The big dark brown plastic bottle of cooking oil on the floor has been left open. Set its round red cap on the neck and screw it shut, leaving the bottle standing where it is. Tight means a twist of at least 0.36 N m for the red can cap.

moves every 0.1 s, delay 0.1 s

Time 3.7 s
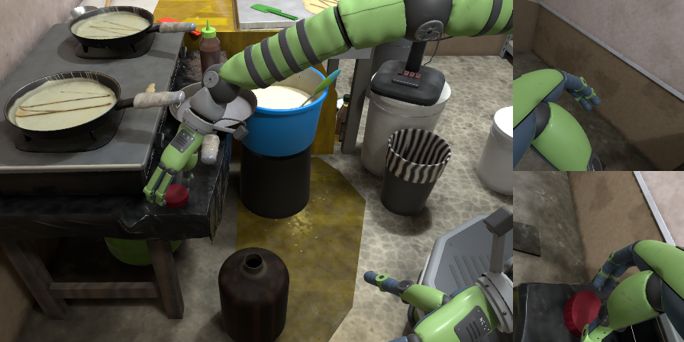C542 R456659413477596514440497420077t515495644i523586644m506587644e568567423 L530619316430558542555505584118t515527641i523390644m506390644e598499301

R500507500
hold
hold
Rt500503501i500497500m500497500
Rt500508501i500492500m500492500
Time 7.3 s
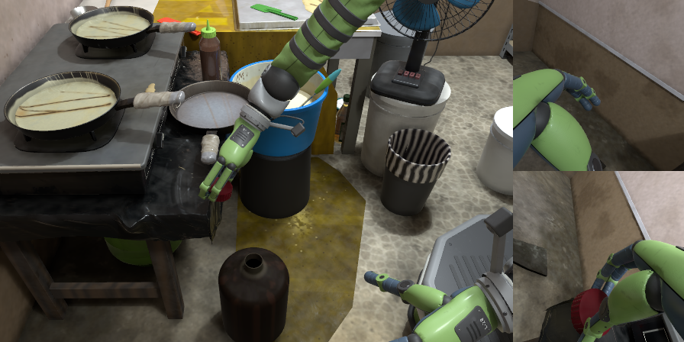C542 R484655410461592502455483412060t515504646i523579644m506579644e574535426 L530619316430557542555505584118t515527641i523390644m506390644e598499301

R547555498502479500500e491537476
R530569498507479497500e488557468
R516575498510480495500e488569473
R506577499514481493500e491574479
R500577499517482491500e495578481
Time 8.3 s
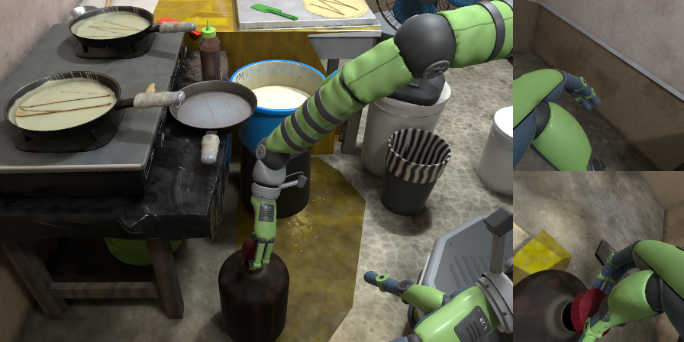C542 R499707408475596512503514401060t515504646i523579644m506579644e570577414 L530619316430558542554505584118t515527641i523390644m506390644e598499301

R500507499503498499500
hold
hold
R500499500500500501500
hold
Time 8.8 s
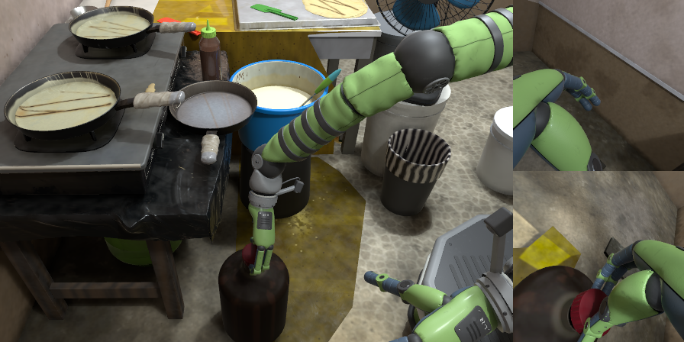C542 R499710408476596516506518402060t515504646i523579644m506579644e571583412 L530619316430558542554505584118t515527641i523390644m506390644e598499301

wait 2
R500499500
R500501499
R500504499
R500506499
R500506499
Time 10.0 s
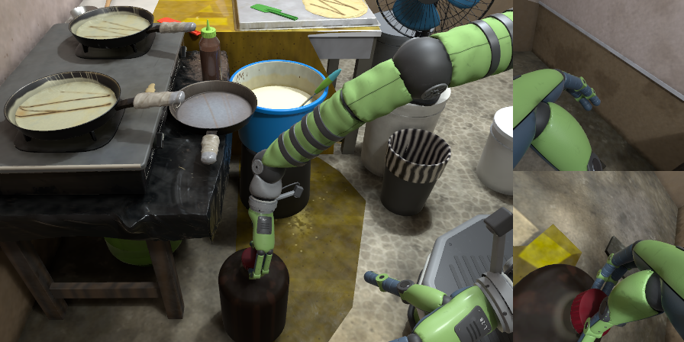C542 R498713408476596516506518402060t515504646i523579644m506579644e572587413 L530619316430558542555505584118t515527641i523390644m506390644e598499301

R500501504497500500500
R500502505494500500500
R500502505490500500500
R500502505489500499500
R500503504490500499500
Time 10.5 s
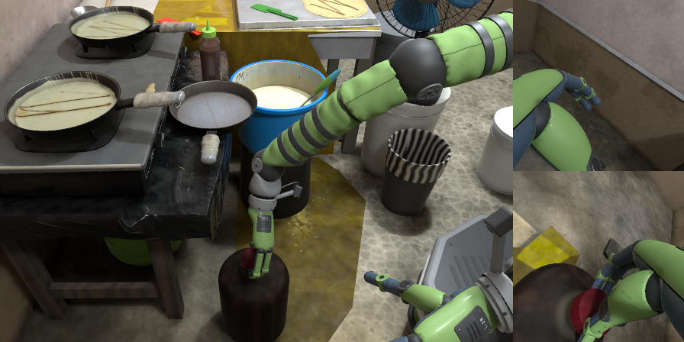C542 R498715409476596510506512401060t515504646i523579644m506579644e571589418 L530619316430558542555505584118t515527641i523390644m506390644e598499301

R500504502493500500500
R501505501495500500500
R501505500
R501503500499500500500
hold
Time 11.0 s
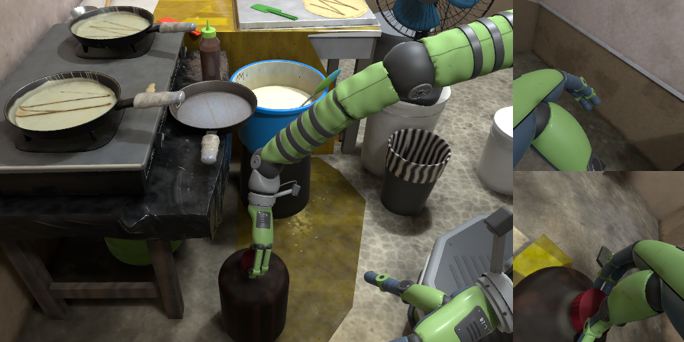C542 R498717409477597500506501400060t516504646i523579644m506579644e571594424 L530619316430558542554505584118t515527641i523390644m506390644e598499301

hold
R500500500t500513502i499491499m500494499
R501502500t500514502i499490498
R501505500
R502506500500502500500
R503506500500505500500
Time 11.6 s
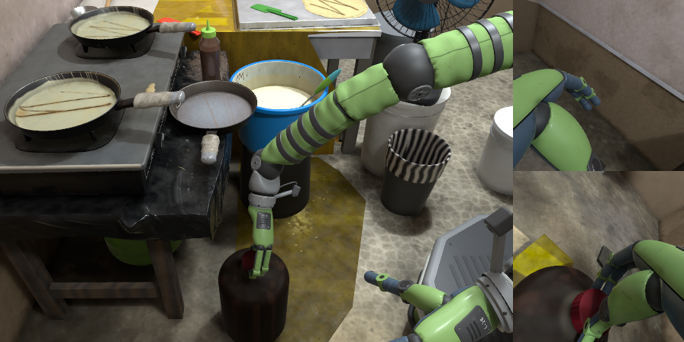C542 R498718409476597500506501400060t515504646i523578643m506579644e572595425 L530619316430558542555505584118t515527641i523390644m506390644e598499301

R503505500500510500500i499491499
R503505500500514500500
R503505499500519500500
R503505499500522500500
R503505499500525499500
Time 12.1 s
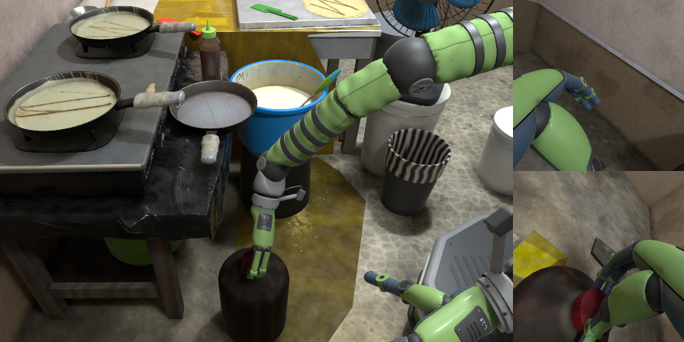C542 R499718409476597503491501400060t514503645i523578643m506579644e571591423 L530619316430558542554505584118t515527641i523390644m506390644e598499301

R503505498500525499500
R503504498500525499500
R503504498500525500500
R502505499500526500500t503515503
R502505499501526500500
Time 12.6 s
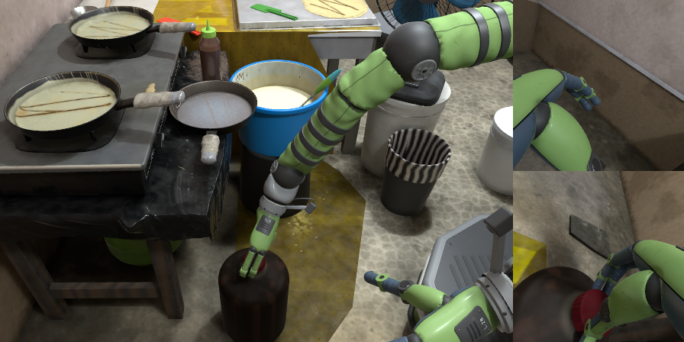C542 R499718409479597511457501410060t514503645i523578643m506579644e569583422 L530619316430558542555505584118t515527641i523390644m506390644e598499301

R502505499501525499500
R502505499500525499500
R502505499500525499500
R502505499500525500500
R502505499501525500500
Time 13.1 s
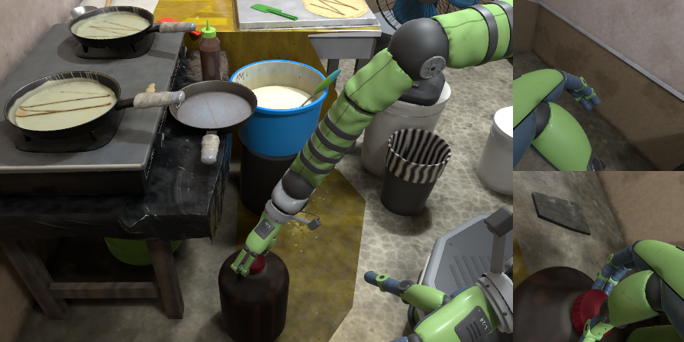C542 R499718408485597517428501431060t514503646i522577643m506578644e570580416 L530619316430558542554505584118t515527641i523390644m506390644e598499301

R502505499501526500500
R502505499501526500500
R502505499500526500500
R502505499500525500500
R501505499501524500500
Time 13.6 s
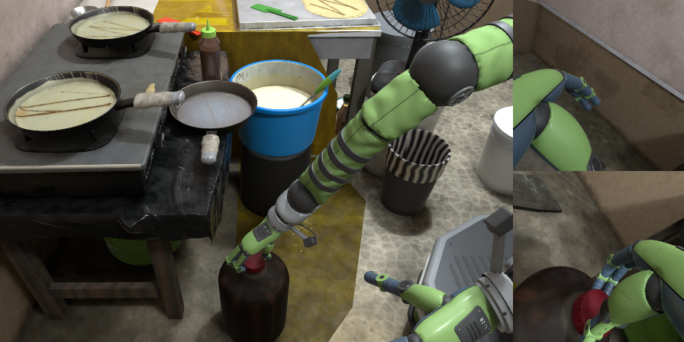C542 R499718408493597522408501462060t514504646i522578644m505579644e576583398 L530619316430558542554505584118t515527641i523390644m506390644e598499301

R501505500501521500500t504514502
R502505500501516500500
R502505500501510500500
hold
R503505501500502500500
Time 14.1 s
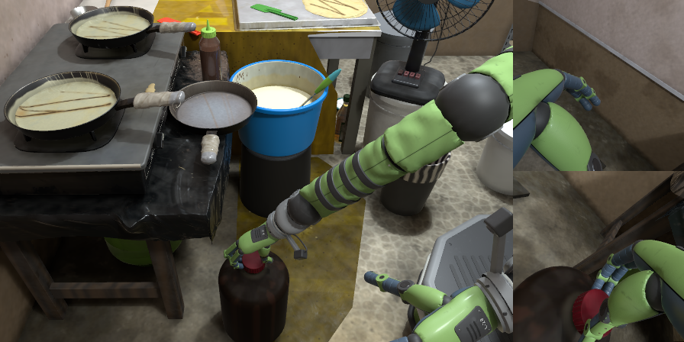C542 R499718408499597523401501488060t515504646i522578644m505579644e584590386 L530619316430558542555505584118t515527641i523390644m506390644e598499301

hold
hold
R502503500t503513502i499492499m501495500
R502501500t501506501i500496500m500498500
R501500500t500499500i500501500m499500500
R501499500m500501500
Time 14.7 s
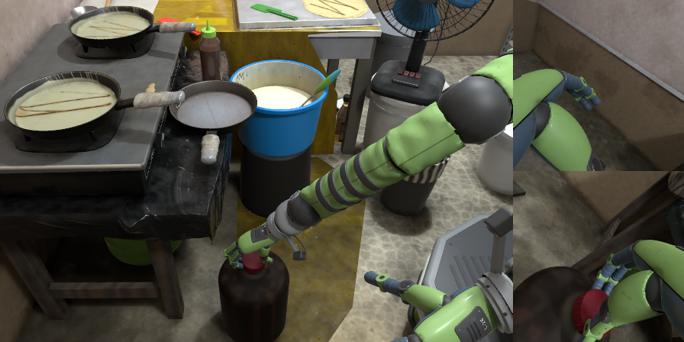C542 R499718407499597523401501490060t515503646i522578644m506579644e584590386 L530619316430558542554505584118t515527641i523390644m506390644e598499301

R501499501499496500500t500498500i500501500m500502500 L501499501
R502499501498490500500t501498500i500502500m500502500
R502499503496480499500t501496500i500504500m500504500e490493516
R502499504495471498500t501491498i500510500m501509500
R501500506493461497500
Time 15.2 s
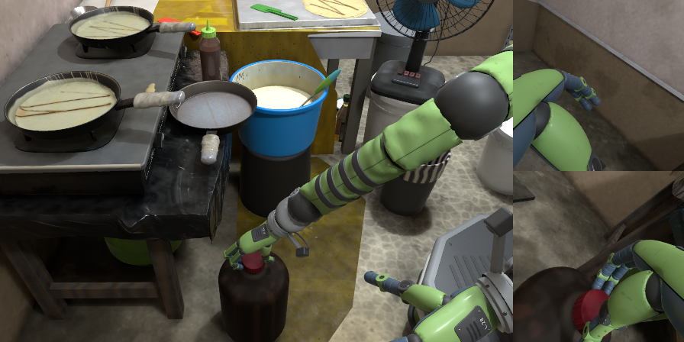C542 R499718407497598521402501480067t515500646i523581644m505583644e583588387 L530619316430558542555505584118t515527641i523390644m506390644e598499301

R500500505491454496500t500495498
R499500506490450494500
R499500506491450493500t500499499i501498500m500497500
R500500507493454492500t500503500i501495500m500495499
R501500506495461493500t500504501
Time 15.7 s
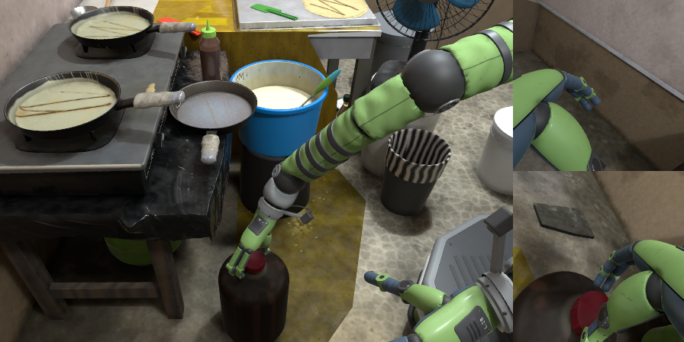C542 R498718408494600505440500420082t515492643i523589644m506588644e573593412 L530619316430558542554505584118t515527641i523390644m506390644e598499301

R501500505497471494500t500502501i500499500m500499500
R501500503498481496500t500506502i499496500m500497500
R501499501499490498500t500504500i500495500m500496500
R501499500499496499500t500508501i500490500m500491500
Rt500510501i500490500m500489500
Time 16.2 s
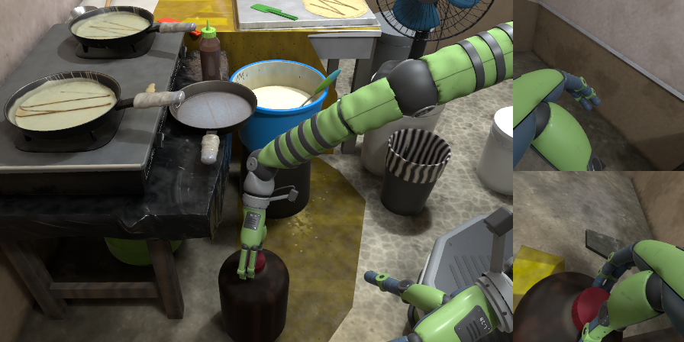C542 R499719409500600501470501405069t515499645i523582644m506583643e574602422 L530619316430558542555505584118t515527641i523390644m506390644e598499301

Rt500503501i500498500m500501500
Rt500504501i499498499m500502499
Rt500509502i499494499m500497499
Rt500510502i499492499
Rt500510502i500491499m500495500
Rt500511502
Rt500512502i499491498m500496499
Rt500513502i499490498
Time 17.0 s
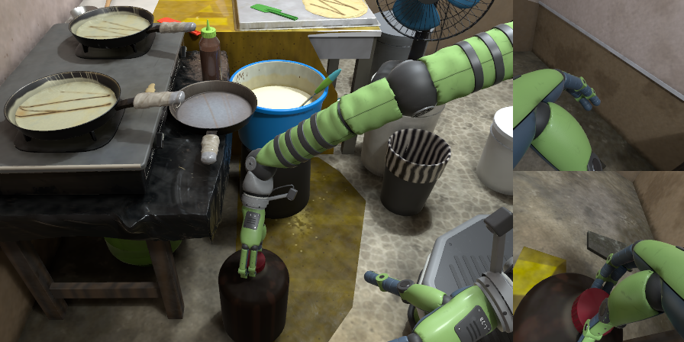C542 R499718409500600500471500404061t515502646i523578644m506579644e574603423 L530619316430558542555505584118t515527641i523390644m506390644e598499301

hold
R501501501t500515502i499489498m500495499
R501502501500503500500
R502504500500507500500t500517503i499488498m500494499
R502504500500513500500
R503504500500519500500
R504504500500523500500
R504504500500528500500t502516502
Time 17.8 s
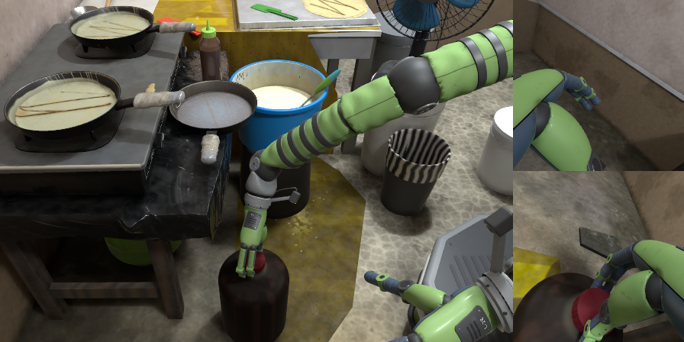C542 R499719409500600500459500409060t514503646i524578644m506579644e573599420 L530619316430558542555505584118t515527641i523390644m506390644e598499301

R503504499500536500500
R503504499500543500500
R503504499501548500500
R503505499501549499500
R503504499501550499500
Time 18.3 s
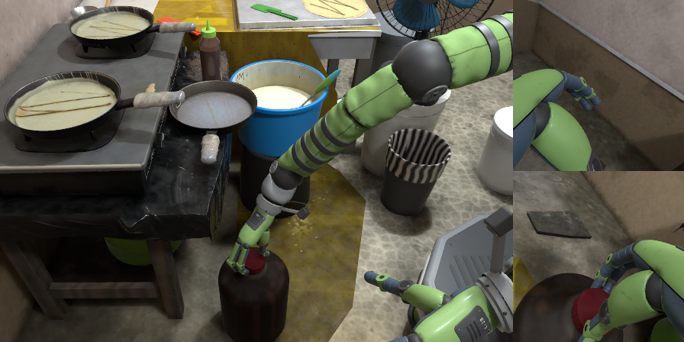C542 R499719409499600499419499442060t515502646i524577644m506578644e572587412 L530619316430558542554505584118t515527641i523390644m506390644e598499301

R503504499500550499500
R504504499501550500500
R503505499501550500500
R502504499501550500500
R502505499501551500500
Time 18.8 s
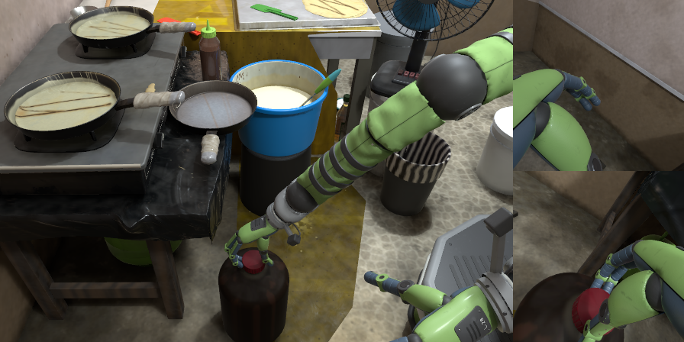C542 R499719408500600499401500510060t515503646i524578644m506579644e579587393 L530619316430558542554505584118t515527641i523390644m506390644e598499301

R501505499501551500500t503516502i498488498
R501505500501551500500
R501505500501550500500
R502505500501547500500
R502504501500538500500
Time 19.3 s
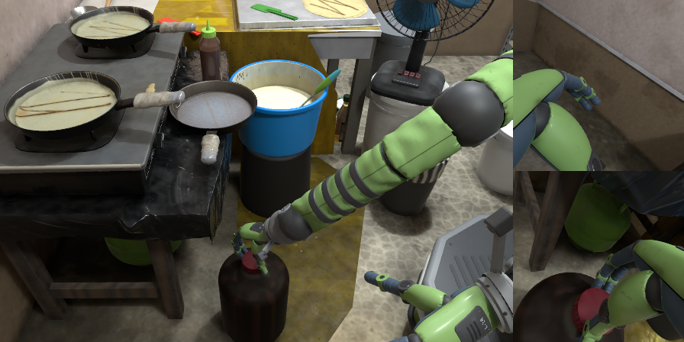C542 R498719407500600500433500574061t515502646i523578644m506579644e583594389 L530619316430558542555505584118t515527641i523390644m506390644e598499301

R502504501500528500500
R503504501500516499500
R503504501
hold
hold
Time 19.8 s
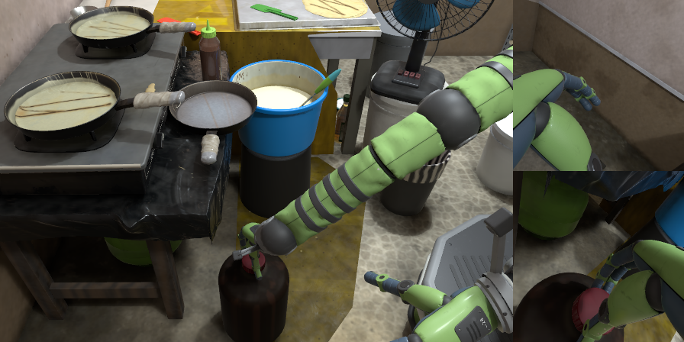C542 R498719407500600500465500594060t516503646i523578644m506579644e582603398 L530619316430558542554505584118t515527641i523390644m506390644e598499301

hold
R502502501t501510501i499492498m500496499
R502500500t500502501i500498500m500499500
R502499500t500499500i500501500m500501500e497498504
R501497500500500500500t500499500i500501500m500501500e498495503
R501497500500496500500t500498500i500502500m500502500e496490501
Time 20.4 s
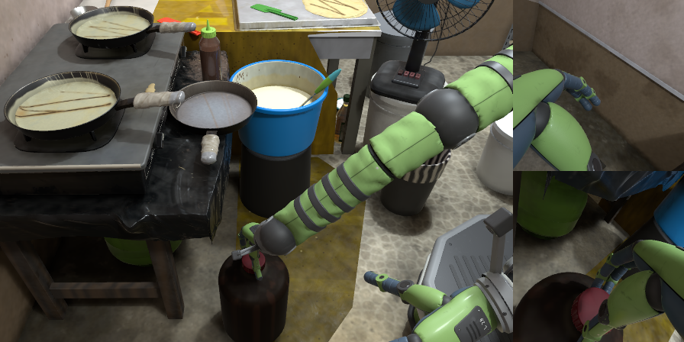C542 R498719407500600500466500594064t516501646i524580644m506580644e582603398 L530619316430558542555505584118t515527641i523390644m506390644e598499301

R501498501500490500500t500498500i500502500m500502500e496483498
R501498501500480500500t500493498i499508500m500507500e494473495
R501499501500470500500t500492498i499510500m500509500e493468495
R502499500500459500500
R503500499499452500500t499497499i500503500
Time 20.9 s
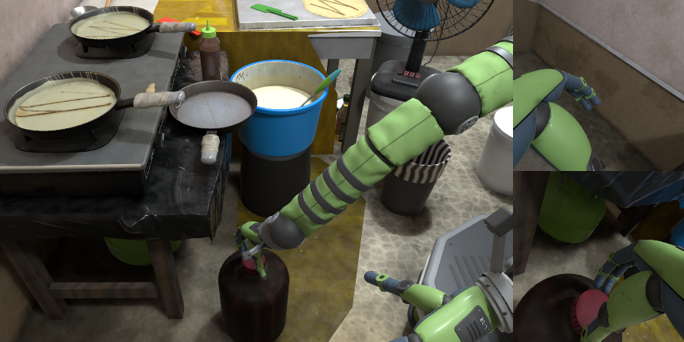C542 R498719408500600501443499582081t516493644i523589644m506589644e579594397 L530619316430558542555505584118t515527641i523390644m506390644e598499301

R504500500499451500500
R505500502499454499500
R505500503499454499500e531531463
R503498502499451499500e526536477
R500497500499448500500e508526500
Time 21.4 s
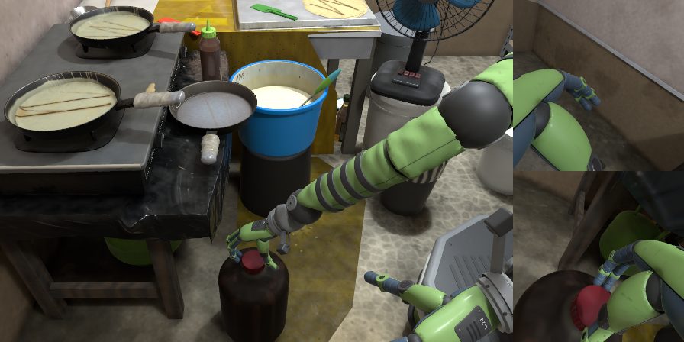C542 R500720408501600501403501526084t515491643i523591644m506590644e585592385 L530619316430558542555505584118t515527641i523390644m506390644e598499301

R499497500499446501500e487508525
R499499502499446501500e472495544
R499499502498445501500e466489559
R498499502498445501500e466492569
R497498502498445501500e473501571
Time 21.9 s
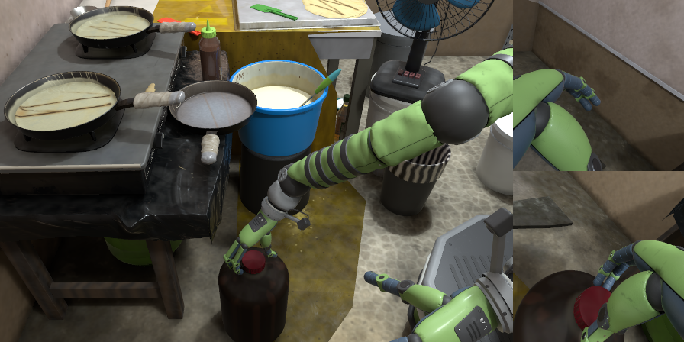C542 R500719409501600501414502449084t515491643i523591644m506590644e581596394 L530619316430558542554505584118t515527641i523390644m506390644e598499301

R496497503498449501500t500503501i500496500m500495500
R497496503499456500500
R498497503499467500500t500503500i500496500
R499498501499477500500
R500499501499486500500t500506501i500493500m500494500
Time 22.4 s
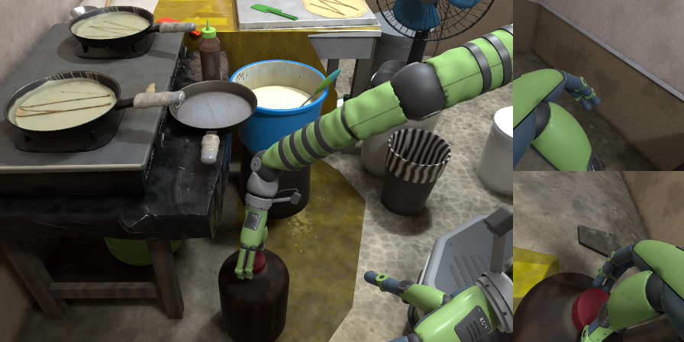C542 R499719409500600501463501407076t515494644i523586644m506586644e575601417 L530619316430558542555505584118t515527641i523390644m506390644e598499301

Rt500511502i500488500m500489500
Rt500512502i500488500m500489500
Rt500501500i500499499m500499499
Rt500505501i499497498m500498498
Rt500511502i499492498m500495498
Rt500516503i499488498m500493498
hold
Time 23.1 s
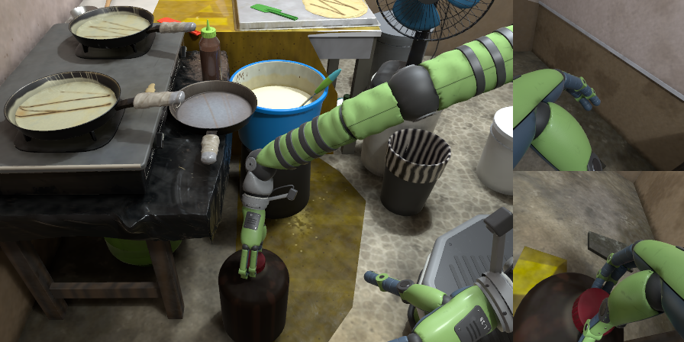C542 R499719409500600500472500404061t515503645i523578644m506580644e575604421 L530619316430558542555505584118t515527641i523390644m506390644e598499301

Rt501516502i499488498m500492498
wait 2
R501501500500501500500t501521503i498484497m500490498
R502504500500503500500t501522503i498483497m500489498
R503506500500508500500t501523503
R504508501500514500500
R505509501500520500500
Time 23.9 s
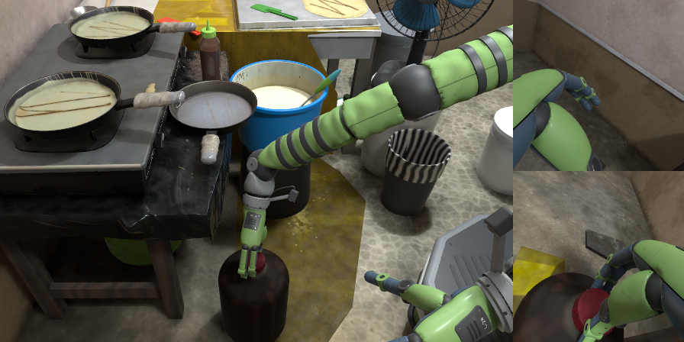C542 R499719409500600500467500406059t514504646i523577644m506579644e575604420 L530619316430558542555505584118t515527641i523390644m506390644e598499301

R506510501500523500500
R506510500500529500500
R506510500500537500500
R506510499500544499500
R506510499501548499500
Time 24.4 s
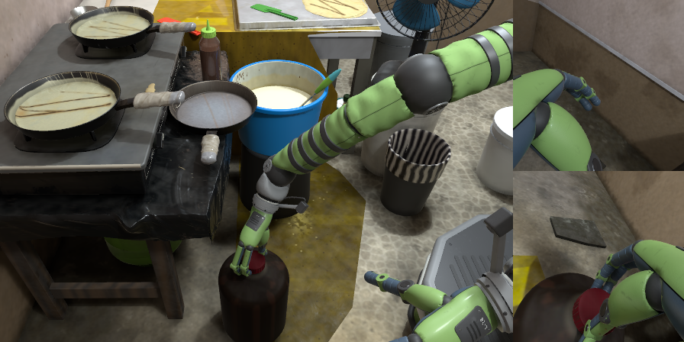C542 R499719409499600499432499427060t514503646i523577644m506579644e574594412 L530619316430557542554505584118t515527641i523390644m506390644e598499301

R505511499501550499500
R505511499501551499500
R505510499500551499500
R505510500500551499500
R505510500501551499500
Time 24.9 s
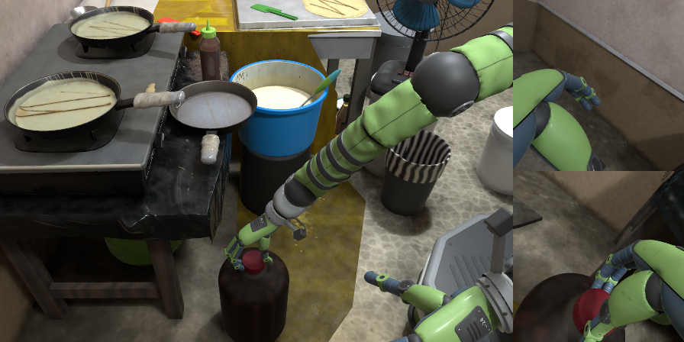C542 R499719408499600499400499490060t514503646i523576644m506578644e576587399 L530619316430558542554505584118t515527641i523390644m506390644e598499301

R505510499501551499500
R505511500501550499500
R504511500501548499500
R504511500501546499500
R504511500501541499500
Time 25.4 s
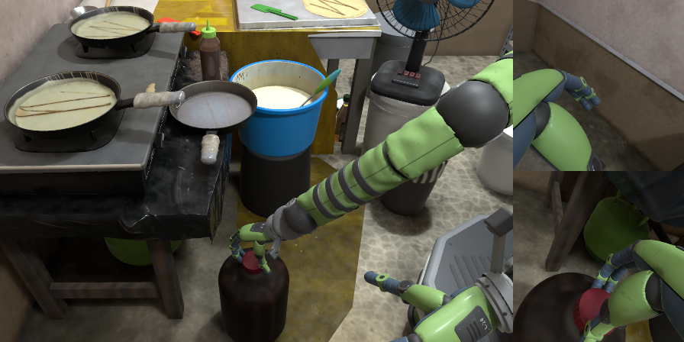C542 R498720407499600500419500558060t513503646i523577644m506579644e584593387 L530619316430557542555505584118t515527641i523390644m506390644e598499302

R505511501500537499500
R505511502500531499500
R506511503500527499500
R507511503500522499500
R507511503500518498500
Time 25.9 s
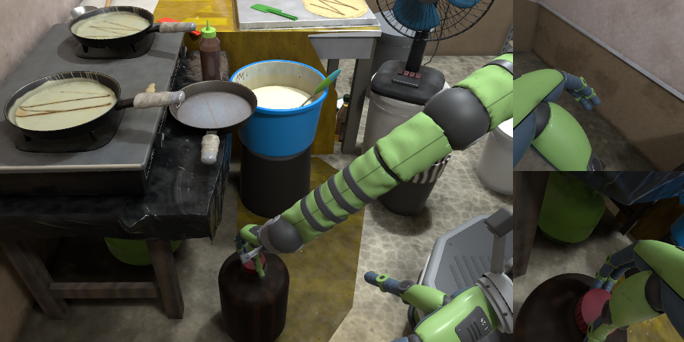C542 R497720407498600500453499588059t509504646i524576644m507580644e583599393 L530619316430558542554505584118t515527641i523390644m506390644e598499301

R507511502499512498500
hold
hold
Rt507523502m499489498
hold
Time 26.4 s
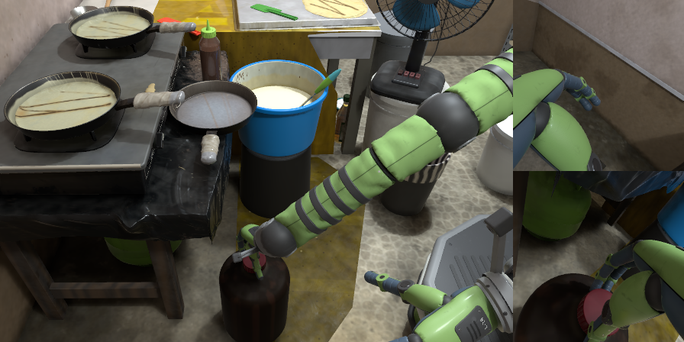C542 R497720407499600501463499593059t508504646i524575644m507581644e582605398 L530619316430557542555505584118t515527641i523390644m506390644e598499301

hold
R506507502499502498500t504514502i498491498m499493499
R504503501499500498500t501502501i500498500m500498500
R502501501499499499500t500499500i500501500m500501500e497498505
R501499500t501499500i500501500m500501500e497496505
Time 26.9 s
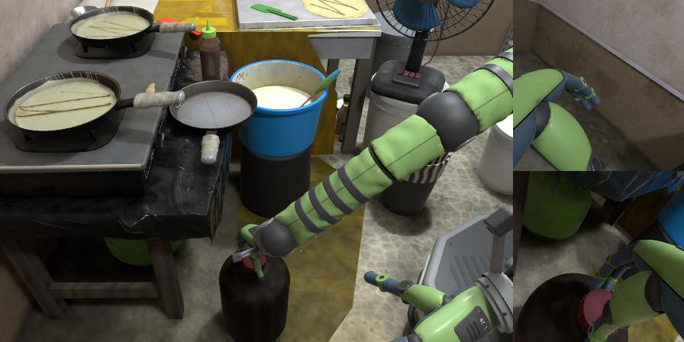C542 R497720407500600501462499593061t507502645i525576644m508582644e582605398 L530619316430558542555505584118t515527641i523390644m506390644e598499301

R501498500t501499500i499502500m500502500
Rt501498500i499502500m500502500
Rt503493499i499511500m499507500
Rt505490498i499515500m499508500
Rt505493499i499510500m499505500
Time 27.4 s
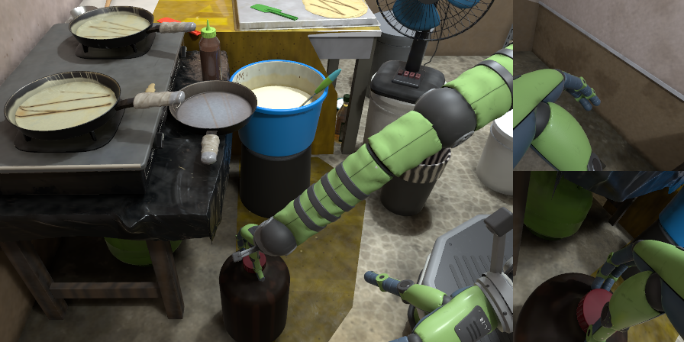C542 R497720407500600500462500593075t510497645i524585644m507588644e581603399 L530619316430558542555505584118t515527641i523390644m506390644e598499301

Rt504497499i500503500
R501493501t502498499m500501500
R501481501500499501500m500501500
R503469501500498503500t501497500i500503500m500503500e492452483
R506463501500495506500e495439477
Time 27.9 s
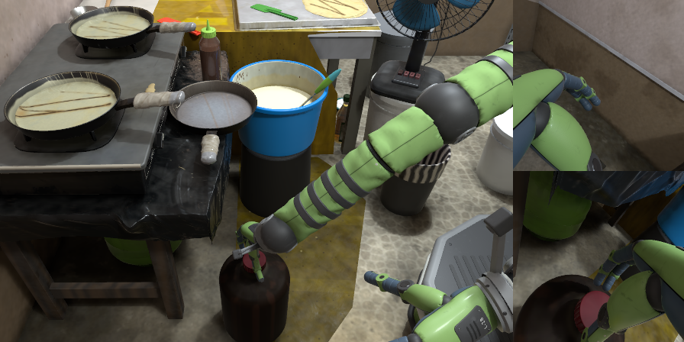C542 R497716407499600500462500592086t515491643i524591644m506592644e581600398 L530619316430558542554505584118t515527641i523390644m506390644e598499301

R511461501500493508500t500499500i499500500m499500500e500435475
R515461501500491512500t500497502i500502500m500502500e509442466
R518462501499489515500t500496502i500501500m500501500e526453451
R521464502499487517500t500496500i500504500m500504500e544477434
R522465504499486518500t500495498e564508422
